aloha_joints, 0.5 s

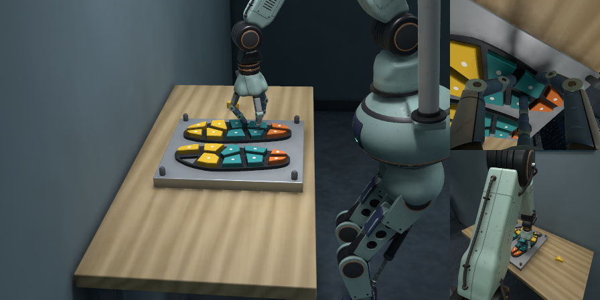R joints -20 24 116 0 35 -157, 383 153 61, -6 2 -100, -100 6 6, 42, tips 0 -25 143, 27 13 145, -29 14 146. Torso joints 291. Base. Camera 240 1673 784, 13 -87 -47, -99 -13 -4
[-0.345, 0.423, 2.032, -0.002, 0.619, -2.735, 0.30, 0.000, -0.025, 0.143, 0.027, 0.013, 0.145, -0.029, 0.014, 0.146, 0.291, 0.000, 0.000, 0.000]

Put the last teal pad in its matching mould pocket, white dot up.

[-0.344, 0.416, 2.034, -0.003, 0.621, -2.731, 0.36, 0.000, -0.035, 0.147, 0.028, 0.015, 0.146, -0.029, 0.015, 0.146, 0.291, 0.000, 0.000, 0.000]
